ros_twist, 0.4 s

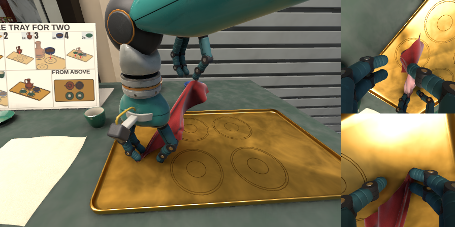R 390 117 21, 1 1 -100, 4 100 1, 32, tips 0 -25 146, 12 24 147, -12 24 147. L 575 63 150, -1 1 -100, -57 -82 0, 26, tips 0 21 145, 12 -22 146, -12 -22 146. Base. Head 14 32. Camera 195 21 257, 82 20 -53, 24 -97 0

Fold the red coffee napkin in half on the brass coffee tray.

right_twist: {linear: {x: 0.000, y: 0.000, z: 0.000}, angular: {x: 0.00, y: 0.00, z: 0.00}}
right_gripper: {position: 0.039}
right_thumb: {thumb_x: 0.000, thumb_y: 0.000, thumb_z: 0.000}
right_index: {index_x: 0.000, index_y: 0.000, index_z: 0.000}
right_middle: {middle_x: 0.000, middle_y: 0.000, middle_z: 0.000}
left_twist: {linear: {x: 0.008, y: -0.013, z: 0.000}, angular: {x: 0.00, y: -0.01, z: -0.68}}
left_gripper: {position: 0.027}
left_thumb: {thumb_x: 0.000, thumb_y: 0.006, thumb_z: 0.004}
left_index: {index_x: 0.000, index_y: 0.000, index_z: 0.000}
left_middle: {middle_x: 0.000, middle_y: -0.001, middle_z: 0.002}
cmd_vel: {linear: {x: 0.000, y: 0.000}, angular: {z: 0.000}}
head: {pan: 0.00, tilt: 0.00}
